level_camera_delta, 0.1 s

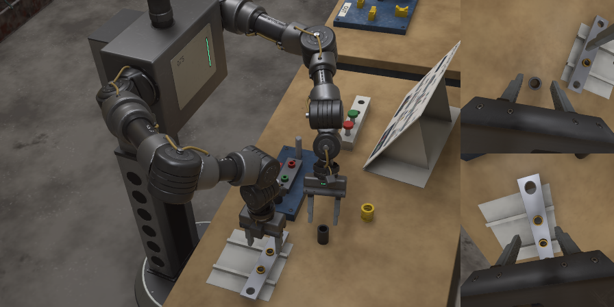R -27 1226 1009, 0 100 0, 91 0 -42, 68. L 134 1213 1075, -11 88 -46, -97 0 23, 56. Base. Camera 1304, -6 66 75, 100 10 0

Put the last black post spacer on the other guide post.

R497521485499500500500 L501507501500500500500 B500500500
